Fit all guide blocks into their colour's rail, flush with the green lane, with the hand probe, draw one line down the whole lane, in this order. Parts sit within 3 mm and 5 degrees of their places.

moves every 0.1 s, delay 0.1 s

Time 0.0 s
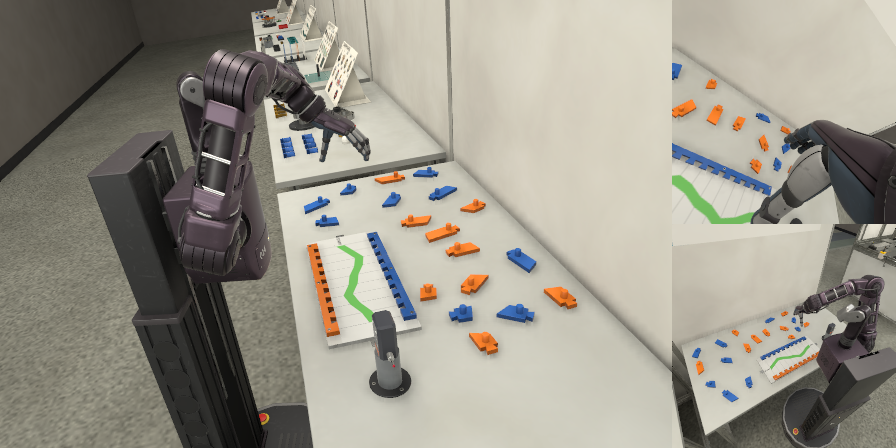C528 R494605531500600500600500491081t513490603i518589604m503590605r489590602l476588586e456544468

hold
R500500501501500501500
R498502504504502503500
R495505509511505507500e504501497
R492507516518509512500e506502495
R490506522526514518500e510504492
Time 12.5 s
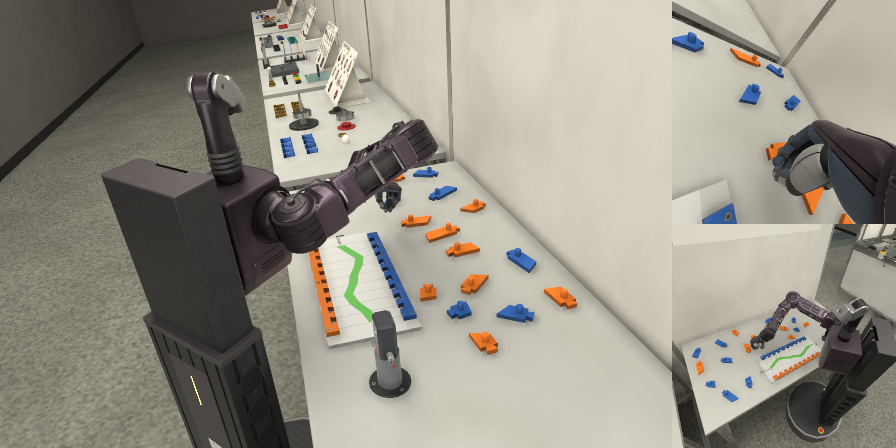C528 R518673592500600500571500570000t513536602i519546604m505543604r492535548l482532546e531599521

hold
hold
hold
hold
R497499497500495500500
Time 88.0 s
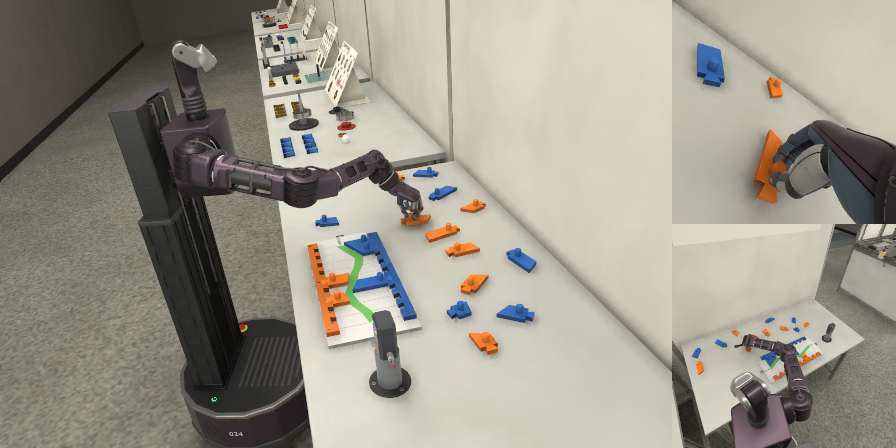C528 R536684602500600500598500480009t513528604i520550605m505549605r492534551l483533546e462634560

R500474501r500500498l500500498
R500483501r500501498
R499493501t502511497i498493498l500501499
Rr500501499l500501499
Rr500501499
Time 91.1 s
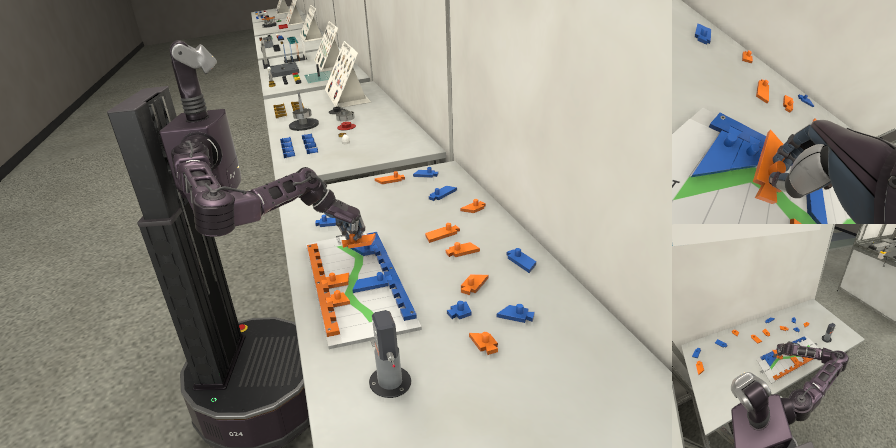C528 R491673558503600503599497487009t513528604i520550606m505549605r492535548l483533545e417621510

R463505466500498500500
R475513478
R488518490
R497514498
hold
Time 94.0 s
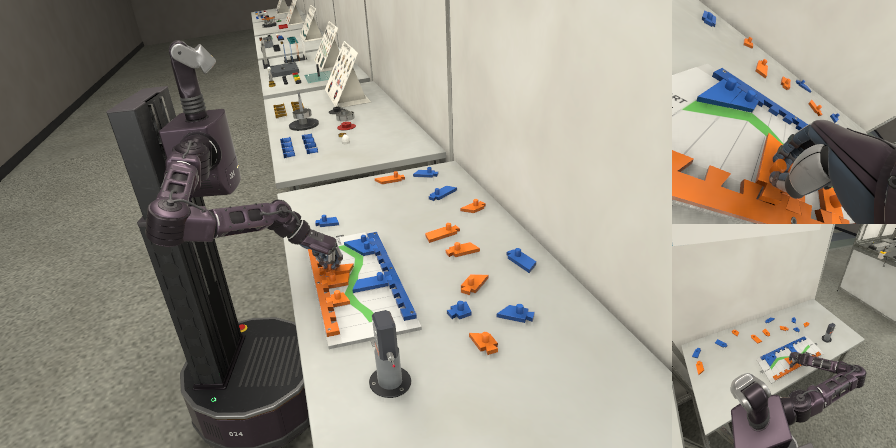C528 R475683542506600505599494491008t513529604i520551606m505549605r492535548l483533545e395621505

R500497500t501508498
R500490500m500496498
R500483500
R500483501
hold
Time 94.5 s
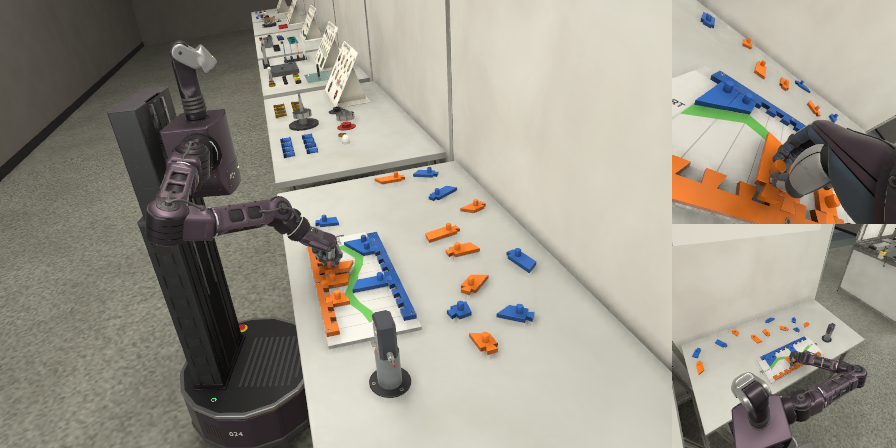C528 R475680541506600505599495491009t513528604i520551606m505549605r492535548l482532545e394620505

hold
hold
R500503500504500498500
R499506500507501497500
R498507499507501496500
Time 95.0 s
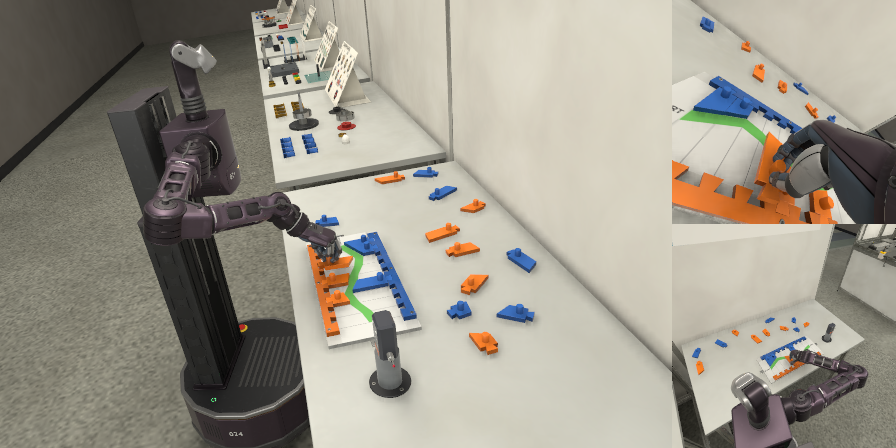C528 R475678541506600507599494491009t513528604i520551606m506549605r492535548l482532545e393619505

R498506500506501497500
R499504500504500498500
hold
hold
hold
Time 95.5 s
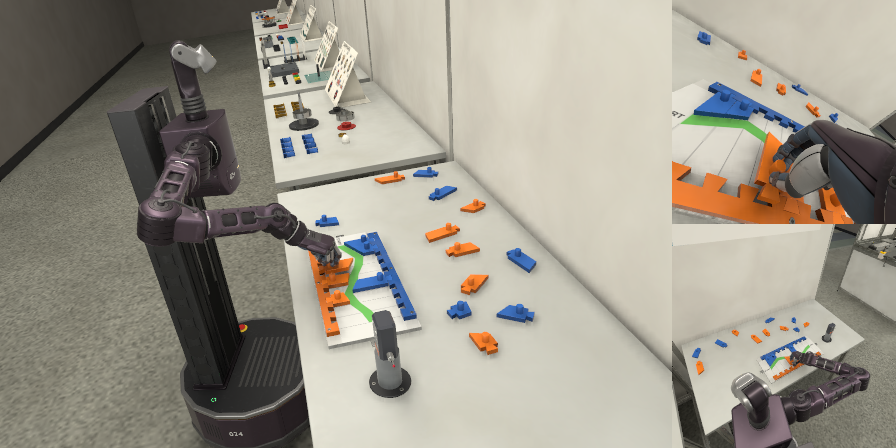C528 R474680541511598516599491489009t513528604i520551606m506549605r492535548l482532545e390619505

R500501501
R500502501501500500500
R500504501
R500504501
R500503501
R501501501
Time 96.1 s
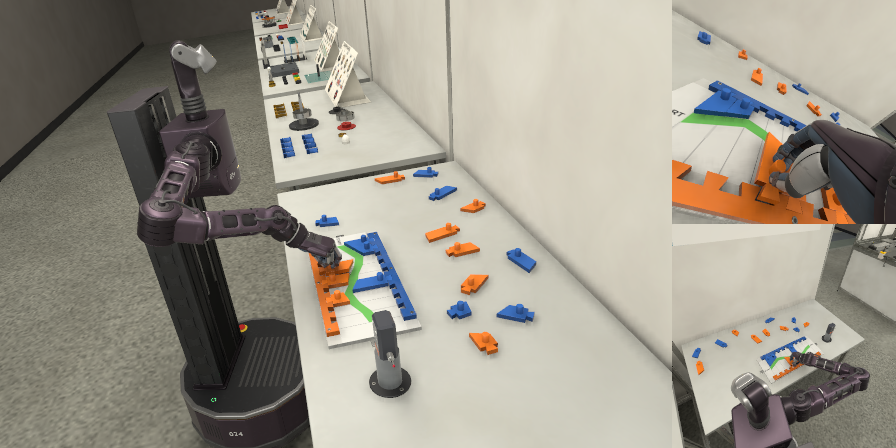C528 R474682541511598517599491489009t513528604i520551606m506549605r492535548l482532545e390619505

hold
R501500502
R500500502
R499501501
hold
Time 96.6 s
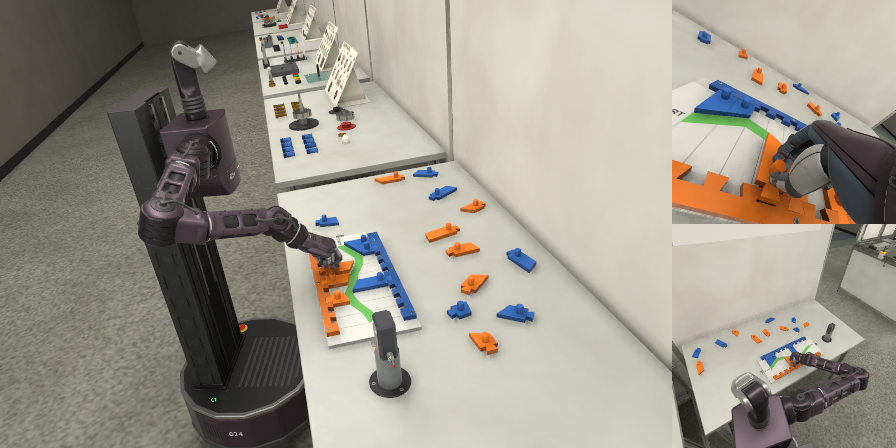C528 R475682541511598517599491489009t513528604i520551606m506549605r492535548l482532545e391620505

R499500500
R500500500
R501502501
R501503501
R500504501
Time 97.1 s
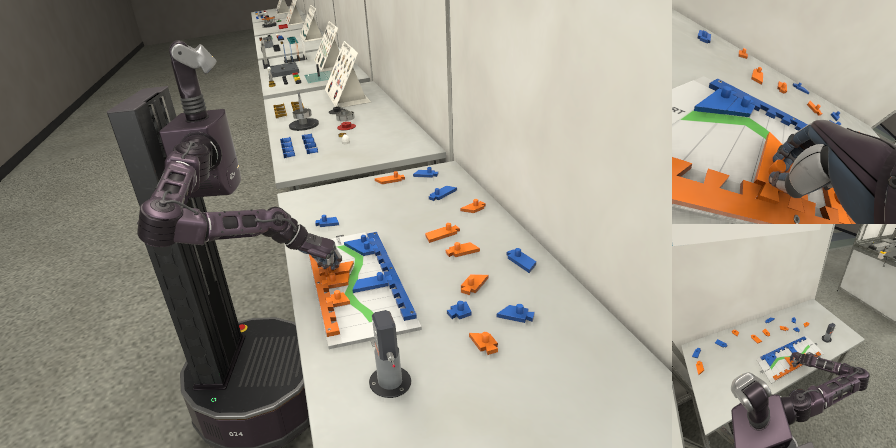C528 R474683541511598517599491489009t513528604i520551606m506549605r492535548l482532545e391620505

R500504501
R500504501
R500503501
hold
hold
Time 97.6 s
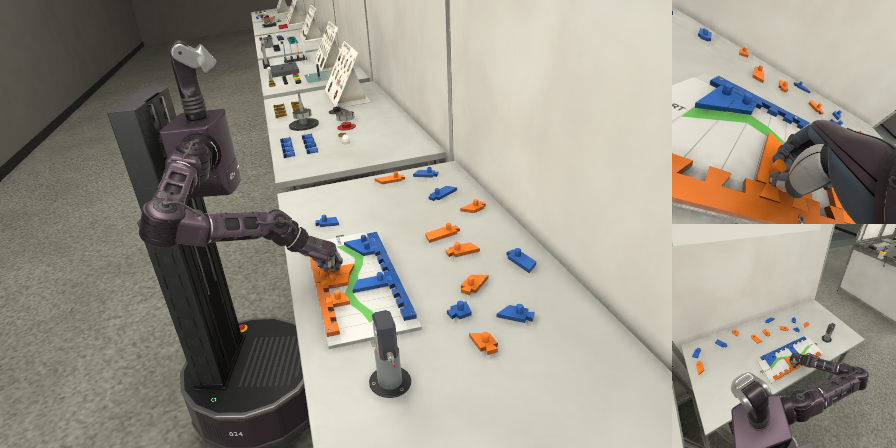C528 R474685541511598517599491489009t513528604i520551606m506549605r492535548l482532545e392620505

Rt501507499i499495499m500497499
Rt500502500i500498500m500499500
Rt500499500i500501500m500501500
Rt500497500i500503500m500503500
Rt500495500i500505500m500505500
Rt500490500i499510499m500511500r500498502l500500502
Rt500493500i500507499m500508500r500499505l500500503
Rl500500502
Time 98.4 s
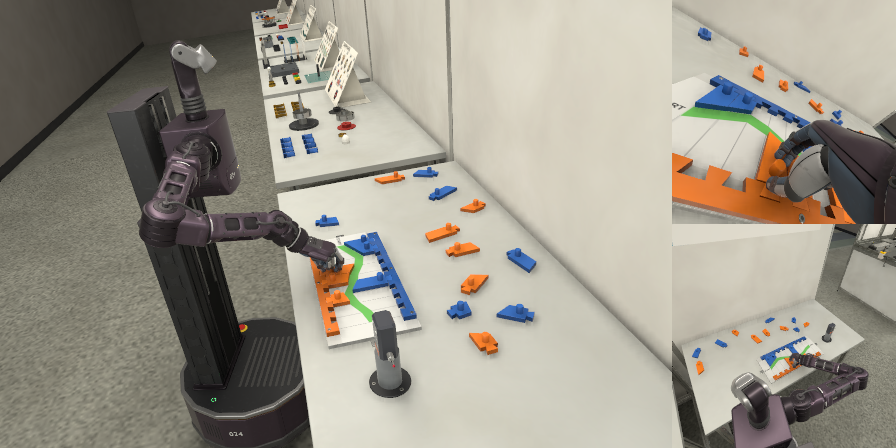C528 R474685541511598517599491489022t513522605i520557606m506556605r492535548l482532546e392620505

Rr500500503
Rr500499502l500501501
Rr500500502
Rt499499500r500500502
R501497501l500500501
R504485502500501500500
R510473504499504501500l500500501
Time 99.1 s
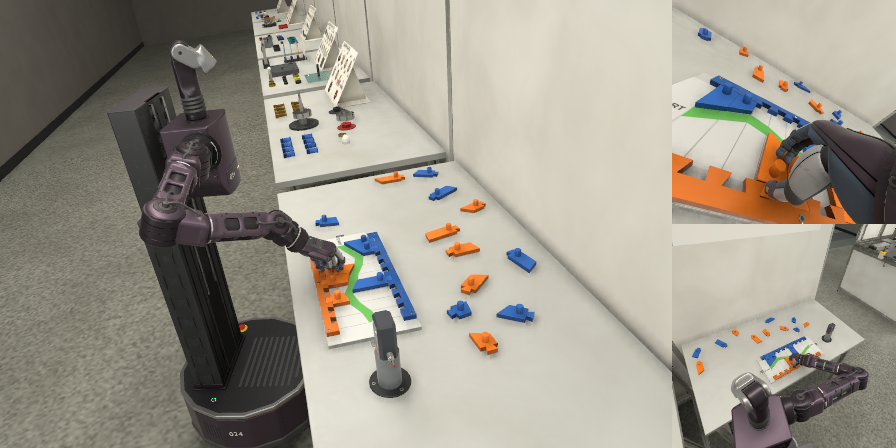C528 R474685541511598517599491489030t513518605i520561605m506560605r492534555l482532549e392620505

R527474510497510502500
R542485515496515503500e553504505
R544494516497515502500e557504509
R535498512497512501500
R518500507498507501500
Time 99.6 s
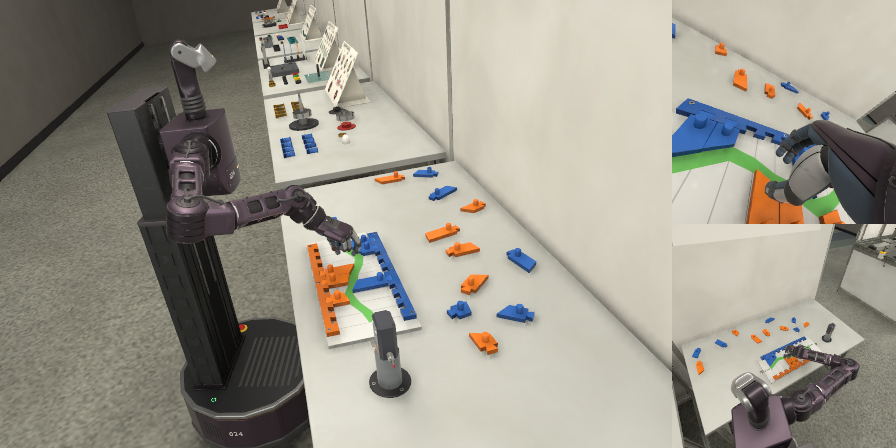C528 R488676546510599512596494472030t512518605i520561605m506560605r492534555l482532550e408621507

hold
R500499501
hold
hold
B500500503
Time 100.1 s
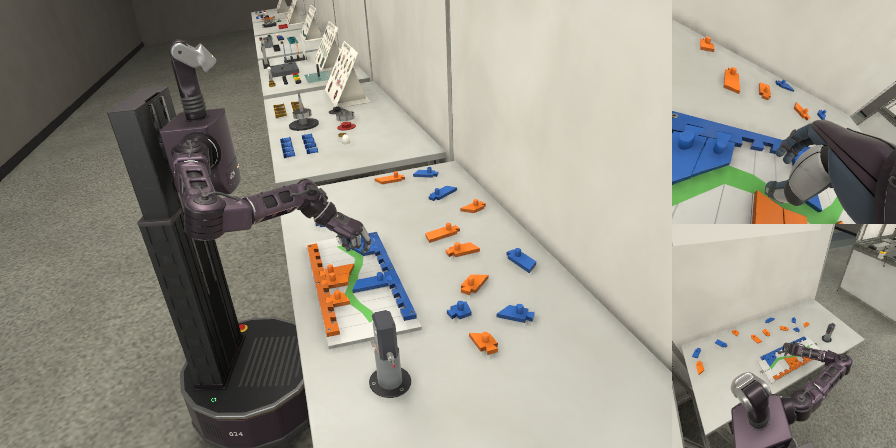C528 R493676547510599509594494467030t512518605i520561605m506560605r492534555l482532550e414622509

B500500510
B500500522
B501499534
B501499546
B501499556
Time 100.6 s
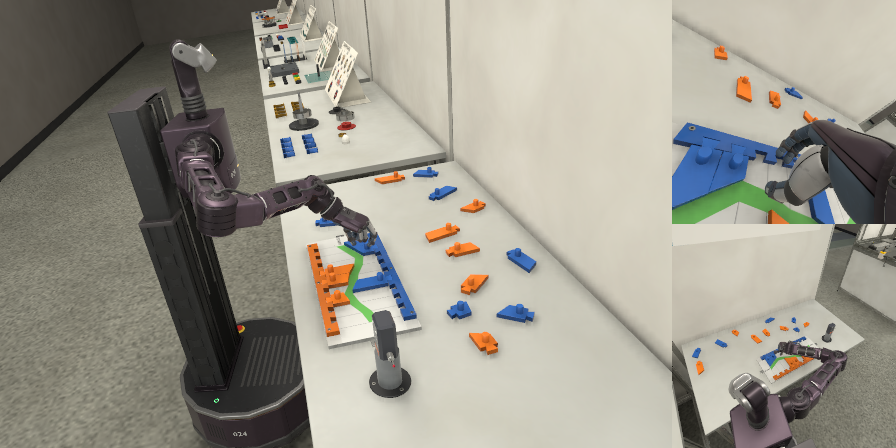C528 R498676556509599510596494474030t512518605i520561605m506560605r492534555l482532550e421622511

B501499564
B501499572
B501499577
B501499581
B501498583
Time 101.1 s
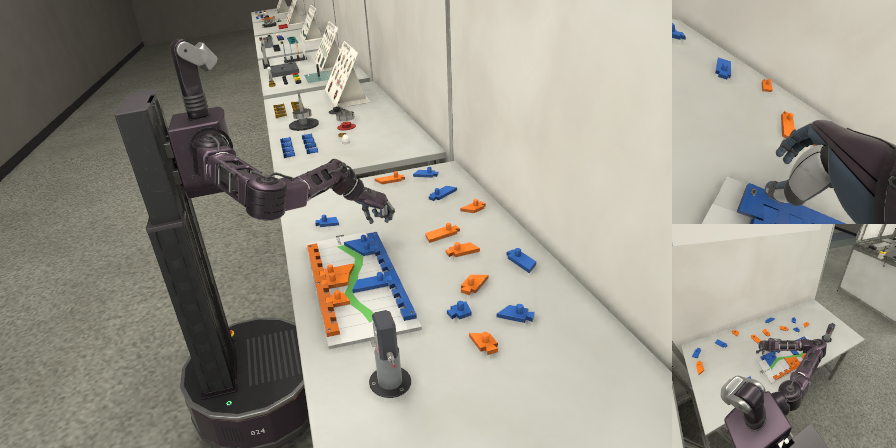C528 R511676583507599512600494495030t512518605i520561605m506560605r492534555l482532550e446622524

B501498581
B501499579
B501499575
B501499570
R499499501 B501499562
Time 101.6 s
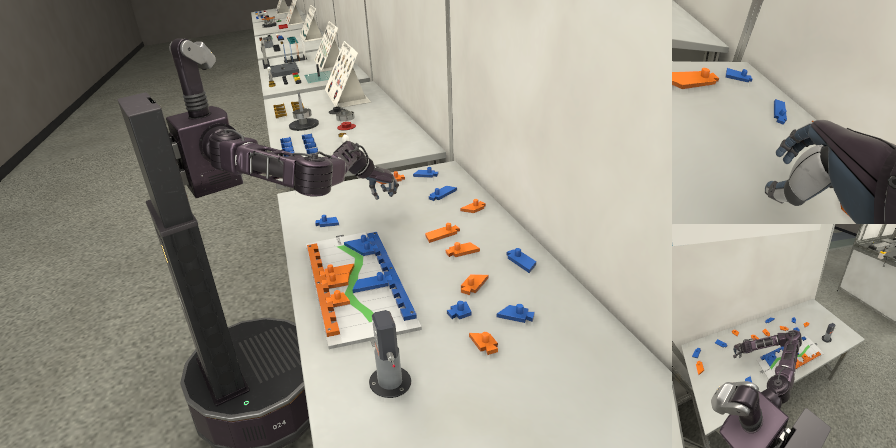C528 R518676626503599513596494526030t512518605i520561605m506560605r492534555l482532550e473622547

B501499552
B500499542
B500500531
B500500519
hold
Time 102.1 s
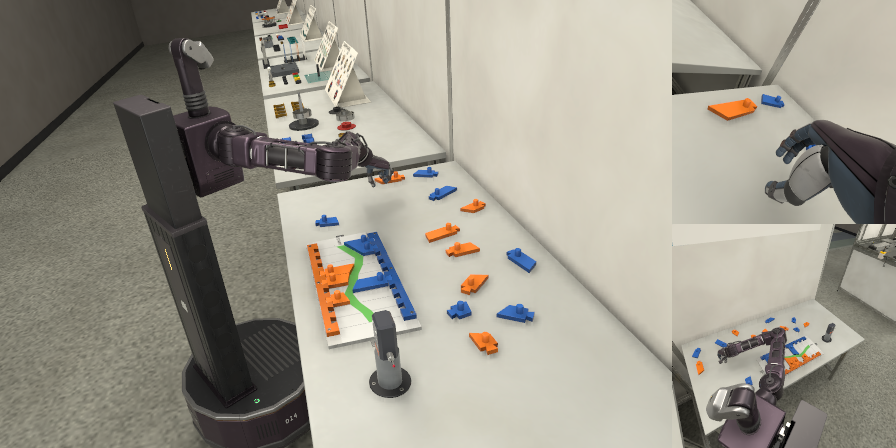C528 R516676647500599513591494541030t512518605i520561605m506560605r492534555l482532550e485621565

hold
hold
hold
hold
R505499513499504500500
R512499527497509500500
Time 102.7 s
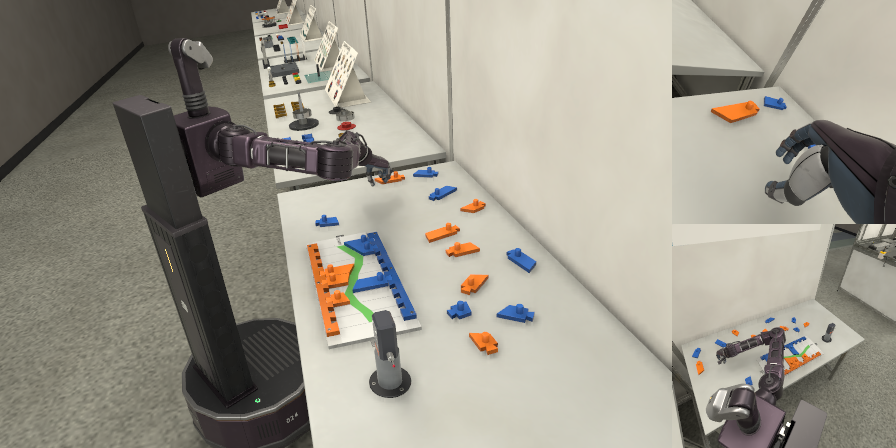C528 R516676648500599513591494542030t512518605i520561605m506560605r492534555l482532550e486621566

R518500541496514501500
R521500548495516501500e520502564
R522500550495517501500e516494569
R522500550495517501500e510485573
R521502548495517501500
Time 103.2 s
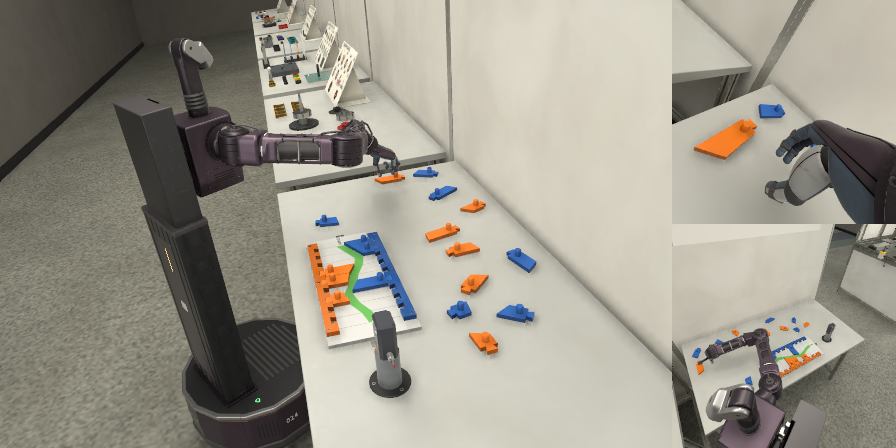C528 R525676667501600507598498521030t512518605i520561605m506560605r492534555l482532550e494622592

R520505545496516500500e496483573
R514513532497512500500e493491557
R509513518499507499500
R502511506
R501504501
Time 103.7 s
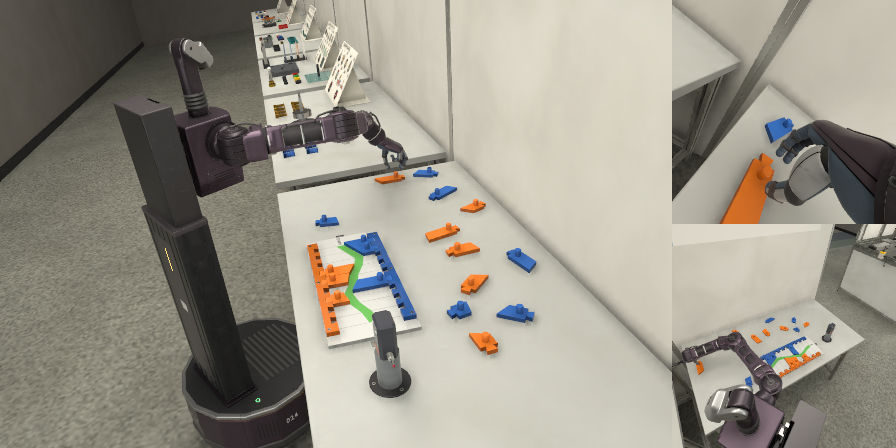C528 R533681686499600500600501498031t512518605i520561605m506560605r492534555l482532550e493618622

hold
hold
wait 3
R498499499
hold
hold
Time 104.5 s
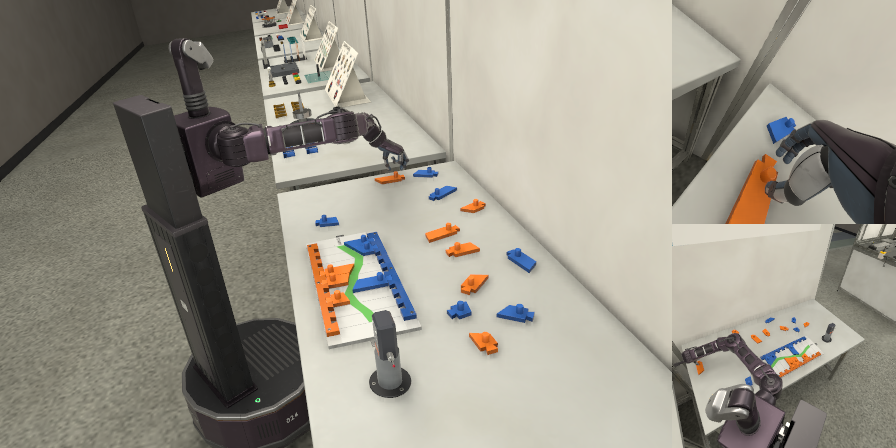C528 R534682686500600500600500498031t512518605i520561605m506560605r492534555l482532550e493619623

hold
R499504501499500500500t500506500i500495500m500495500
R499509501
R498512501t500506500i500495500m500495500
R498511500t500505500i500495500m500495500
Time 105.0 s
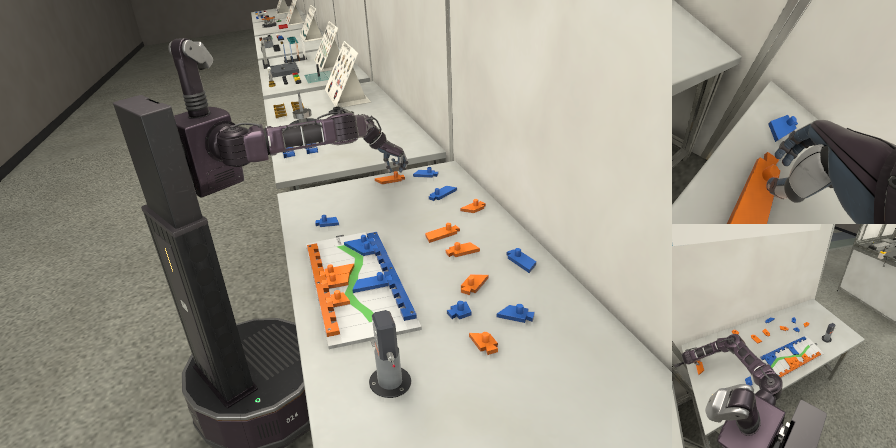C528 R534684686500600500600500498021t512523605i520557605m506556605r492534555l482532550e492620623

R499507500t500504500i500495500m500495500
Rt500505500i500495500m500495500
Rt500505500i500495500m500495500
Rt500501500i499495500m499500500
R498500500t501505498i499498499m500498499
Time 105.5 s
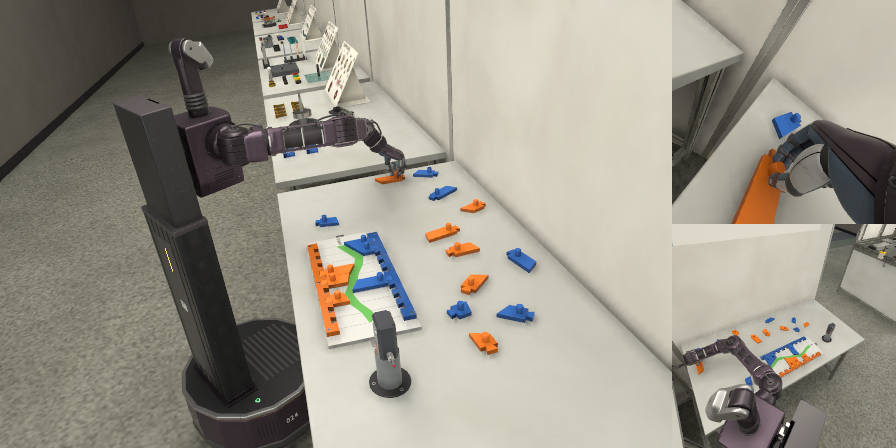C528 R534687686500600500600500498011t512527605i521551606m506550606r492534555l482532550e492622624

Rt501511496i499497498m500496498r500500499l501501499
Rt501512496i499497498r500500497l501500498
Rt501510497i499495498m499495498l501500498
Rl501500498
R499498500r500500498l501500498
R499491500r500500498l500500498
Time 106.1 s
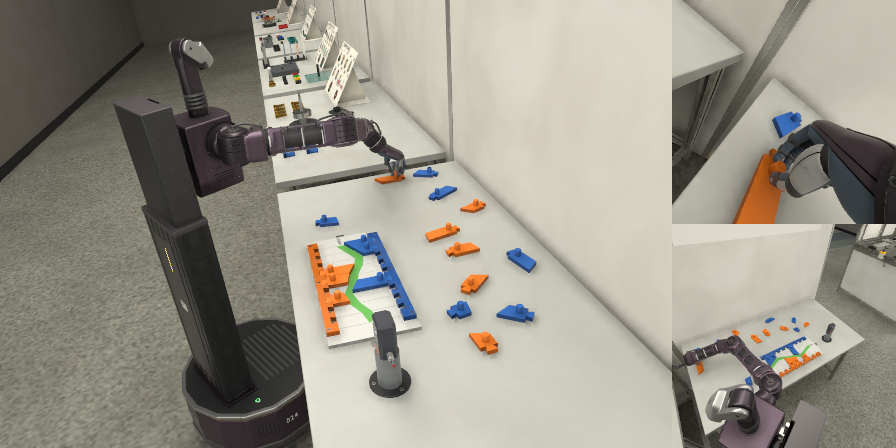C528 R533687686500600500600500498009t512529604i520551605m505550605r492534552l483533548e492622624

R499483500
R499474501t501510497r500500498l500500498e501481497
R499470501r500500498
R499472501t501512496i499494498m500495497l500501498
R498479500t501513496i499493498m500494497r499501498e499477502
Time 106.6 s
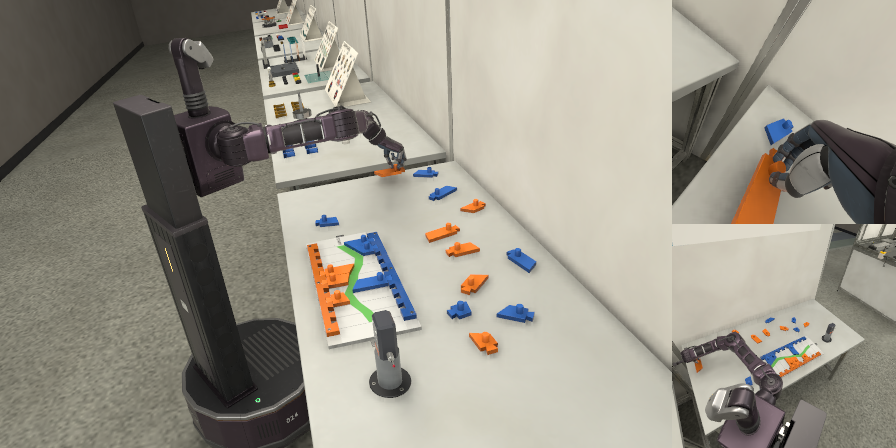C528 R534678686500600500600500498009t512529604i520551605m505550605r492533549l483533545e493616623

R499488500e498480503
Rl500501499e498488502
Rr500501499
hold
hold
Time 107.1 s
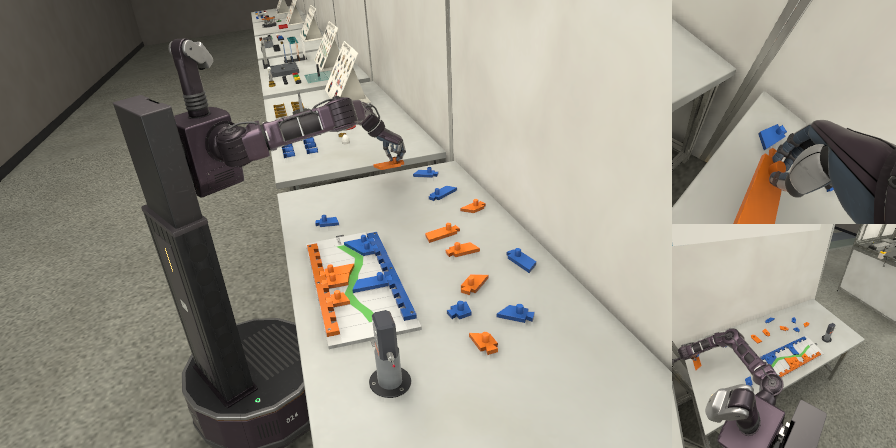C528 R534673686500600500600500498008t512529604i521550605m505550605r491534548l482534543e492609623

Rr500501500l501499502
hold
hold
Rl501499501
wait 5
B499498501
B497494502
B494487504
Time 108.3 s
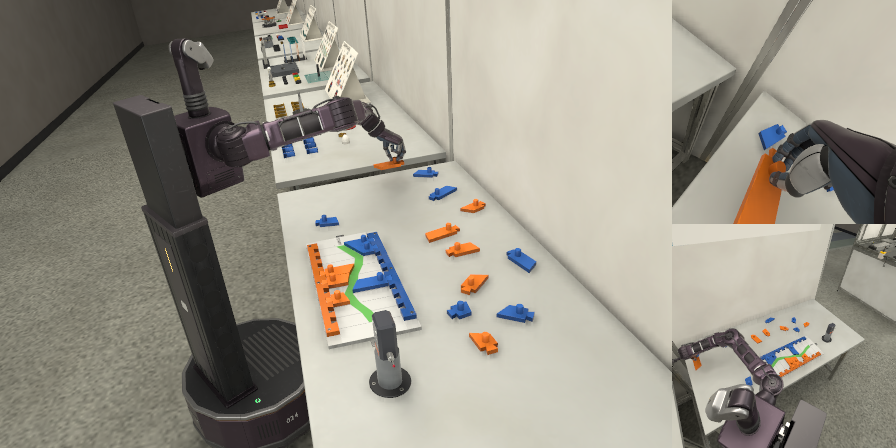C528 R534673686500600499600500498008t512529604i521550605m505550605r492536548l483533545e492609623

B490480506
B487472508
R499499498 B483465510
B480459512
B478454514
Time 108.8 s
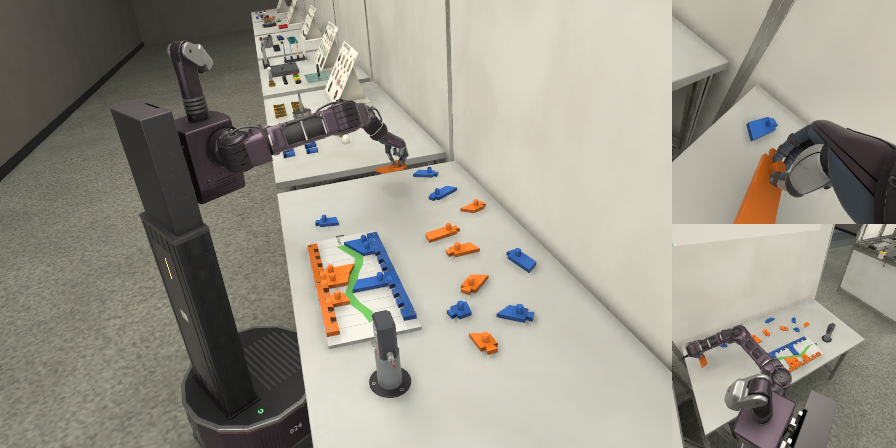C528 R535673676500600499600500500008t512529604i521550605m505550605r492536548l483533545e495609613

B476448516
B474444517
B472439518
B470437519
B469434520
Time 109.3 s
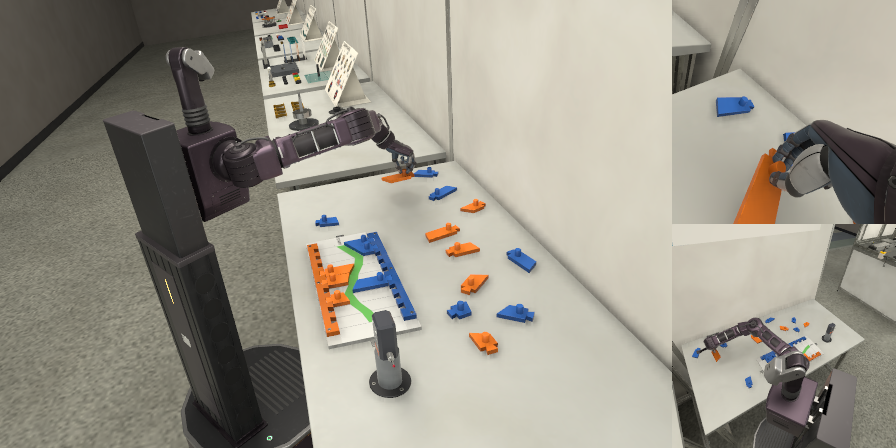C528 R539673654500600499600500506008t512529604i521550605m505550605r492536548l483533545e502609591

B469433520
B469432520
B468432520
B468433520
B469434520
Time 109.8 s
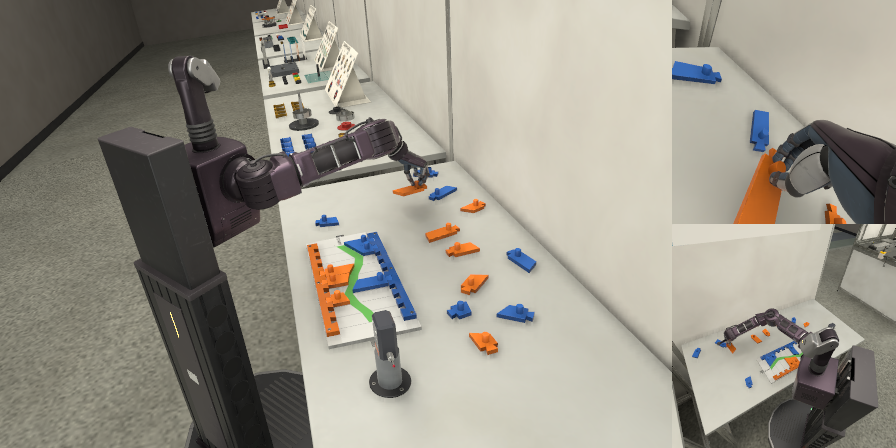C528 R545673628500600500599500514008t512529604i521550605m505550605r492536548l483533545e513609563

B470435520
B472440518
B473443517
B475448516
B478453514
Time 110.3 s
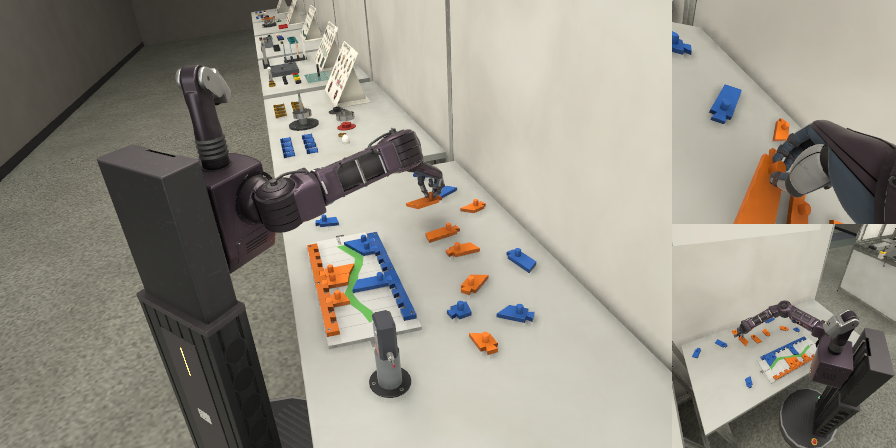C528 R553673605500600500598500520008t512529604i521550605m505550605r492536548l483533545e525609537

B481459512
B483465510
B486471509
B490478507
B493486504
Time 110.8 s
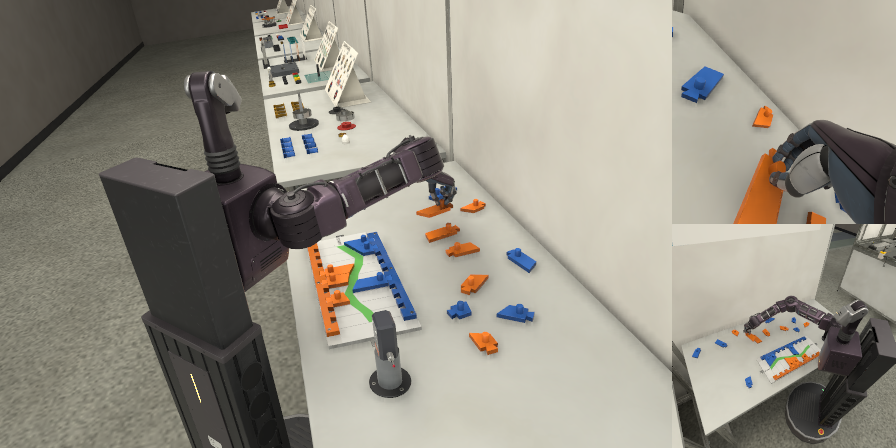C528 R558673592500600500597500524008t512529604i521550605m505550605r492536548l483533545e534609522

B496493502
hold
hold
hold
hold
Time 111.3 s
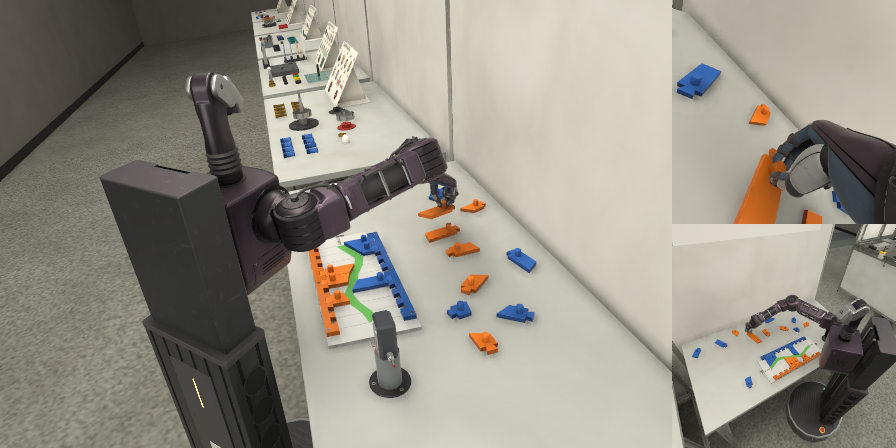C528 R558673590500600499597500525008t512529604i521550605m505550605r492536548l483533545e535609519

hold
hold
hold
R493499498500494500500
R486499496500488500500
R481498494500483500500
